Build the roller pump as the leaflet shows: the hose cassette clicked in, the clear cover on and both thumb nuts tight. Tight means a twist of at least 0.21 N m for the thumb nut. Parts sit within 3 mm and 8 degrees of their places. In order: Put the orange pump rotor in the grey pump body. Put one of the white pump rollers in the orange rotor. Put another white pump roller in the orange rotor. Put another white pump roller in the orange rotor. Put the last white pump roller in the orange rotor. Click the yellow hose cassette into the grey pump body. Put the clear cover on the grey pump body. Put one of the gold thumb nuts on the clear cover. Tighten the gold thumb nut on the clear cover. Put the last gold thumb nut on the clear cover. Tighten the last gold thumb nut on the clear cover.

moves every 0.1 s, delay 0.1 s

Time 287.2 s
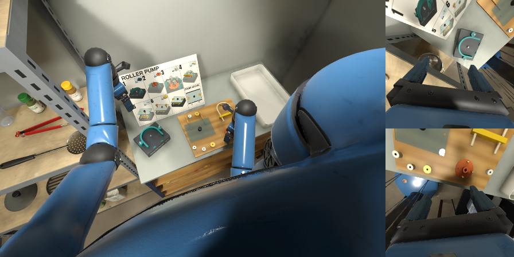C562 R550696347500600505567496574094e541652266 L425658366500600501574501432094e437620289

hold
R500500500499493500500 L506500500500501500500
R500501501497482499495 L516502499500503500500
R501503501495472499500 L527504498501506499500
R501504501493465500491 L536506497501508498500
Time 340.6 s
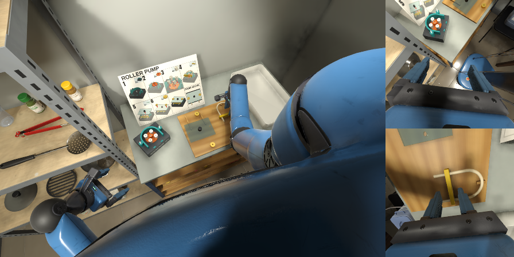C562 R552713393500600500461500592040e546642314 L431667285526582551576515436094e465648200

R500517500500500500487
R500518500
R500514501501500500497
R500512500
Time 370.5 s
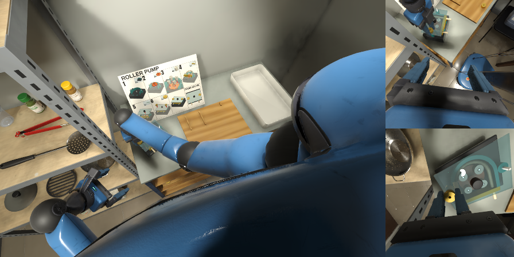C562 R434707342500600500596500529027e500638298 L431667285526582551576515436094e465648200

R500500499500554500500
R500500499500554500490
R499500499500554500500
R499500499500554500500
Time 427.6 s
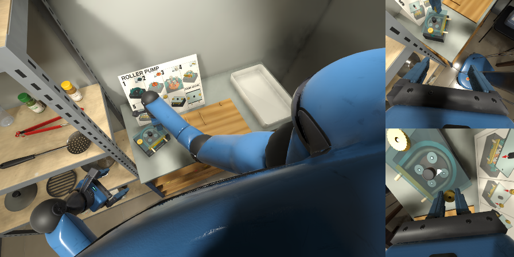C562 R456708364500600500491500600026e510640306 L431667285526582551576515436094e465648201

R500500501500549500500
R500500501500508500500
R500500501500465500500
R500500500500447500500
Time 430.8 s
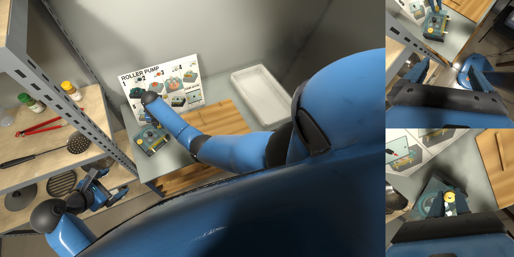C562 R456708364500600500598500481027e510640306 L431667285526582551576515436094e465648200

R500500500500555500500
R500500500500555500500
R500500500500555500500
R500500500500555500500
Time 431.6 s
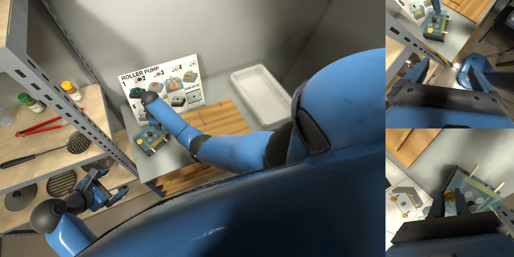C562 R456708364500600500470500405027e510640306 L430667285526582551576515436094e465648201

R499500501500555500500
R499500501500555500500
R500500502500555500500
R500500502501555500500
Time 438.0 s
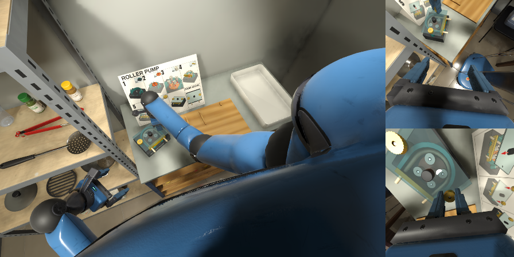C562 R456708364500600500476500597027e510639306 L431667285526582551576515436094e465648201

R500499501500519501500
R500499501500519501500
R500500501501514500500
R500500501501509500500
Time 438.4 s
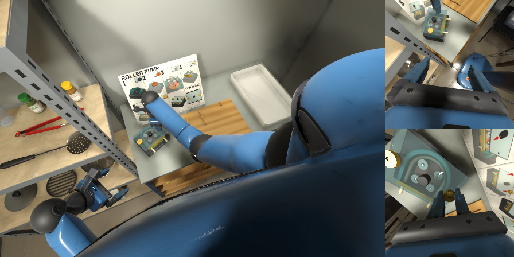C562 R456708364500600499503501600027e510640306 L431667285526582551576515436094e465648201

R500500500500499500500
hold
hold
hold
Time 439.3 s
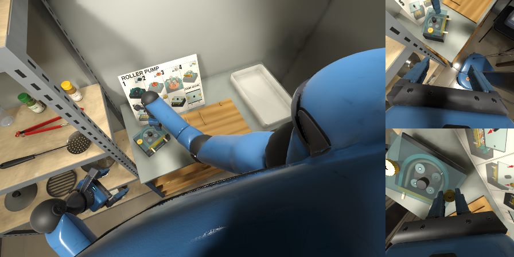C562 R456708364500600500516500599027e510640306 L431667285526582551576515436094e465648200

hold
hold
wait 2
R500500500500500500516
hold
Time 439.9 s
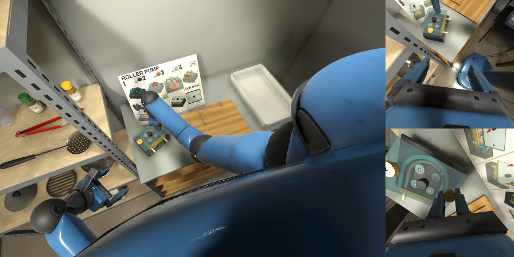C562 R456708364500600500512500599026e510640306 L431667285526582551576515436094e465648200

hold
hold
hold
hold
R500486500500500500505
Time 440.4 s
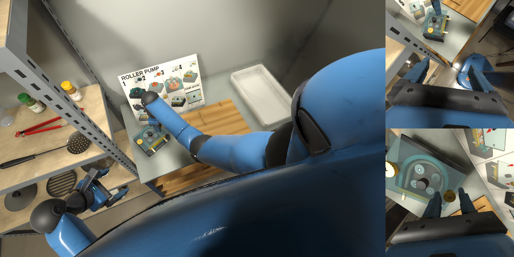C562 R456708364500600500512500599042e510640306 L431667285526582551576515436094e465648200

R501473499501499501516
R503470497504499503500
R506473494508498506500
R508481491511498510500
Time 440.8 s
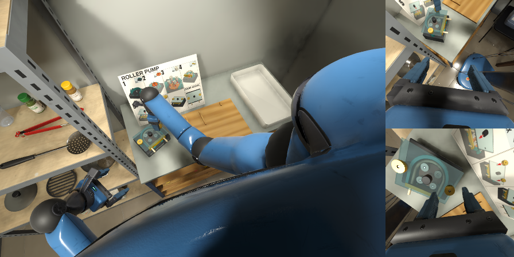C562 R457697363496600505511496599058e515643300 L431667285526582551576515436094e466648200

R509489490513498512500
R510493490513499512500
R510494490513499512504
R509495490514500513500
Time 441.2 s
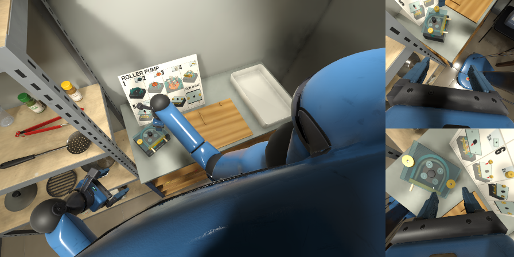C562 R461692359478595523511479597058e529650286 L430667285526582551576515436094e465648201

R509495489513501513500
R509495489512501512500
R508495491511501512500
R506496493508501509497
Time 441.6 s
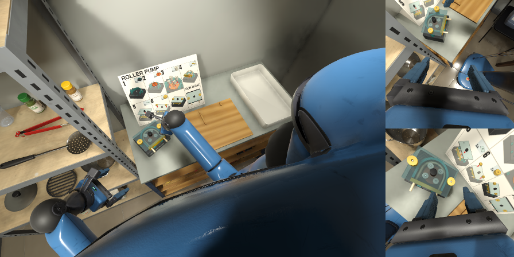C562 R465690355462583541517463591062e543652271 L431667285526582551576515436094e465648201

R505498495505501506500
R502499498503501503500
hold
hold
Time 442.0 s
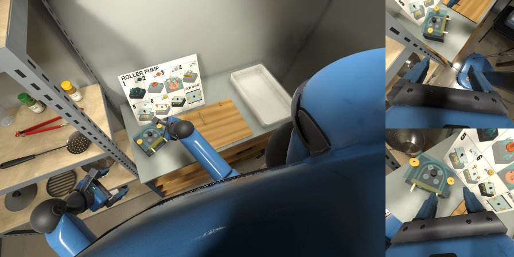C562 R467688353456576547522458588059e546652267 L430667285526582551576515436094e465648201

hold
hold
hold
hold
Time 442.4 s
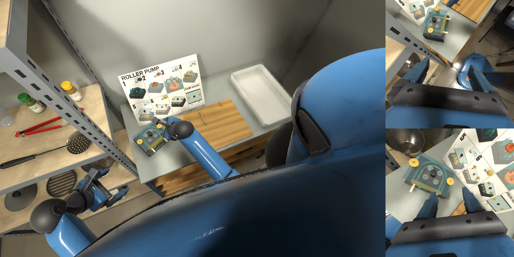C562 R467689353456577547522458588059e546652267 L431667285526582551576515436094e465648200

hold
hold
hold
hold
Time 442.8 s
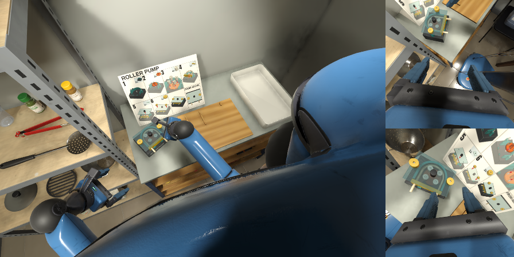C562 R467689353456577547522458588059e546652267 L431667285526582551576515436094e465648200

hold
hold
hold
hold
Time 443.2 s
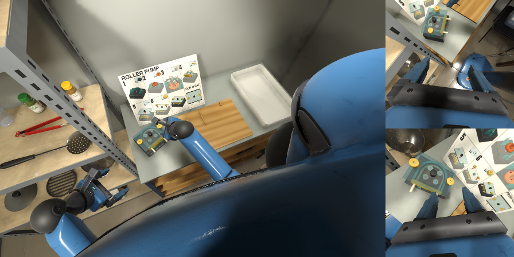C562 R467689353456577547522458588059e546652267 L431667285526582551576515436094e465648200

done
